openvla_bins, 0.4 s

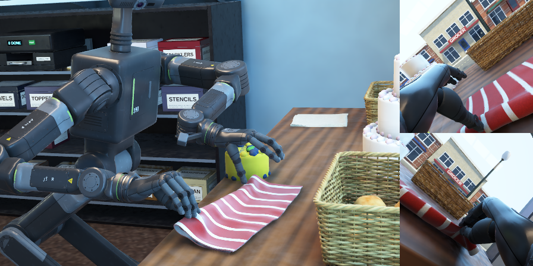R -17 166 1304, 71 67 -21, 60 -73 -32, 0, tips 15 42 124, 22 52 126, 3 49 126, -13 47 122, -27 49 109. L 151 88 1541, 57 82 -7, -69 53 50, 96, tips 15 11 123, 21 -102 125, 4 -106 126, -14 -102 124, -29 -101 104. Camera 1315, -6 -97 -23

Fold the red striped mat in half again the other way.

128 128 128 128 128 128 1 128 128 128 128 128 128 128 128 128 128 128 128 128 128 128 127 126 128 128 128 128 255 128 128 128 128 128 128 128 128 128 128 127 128 128 128 128
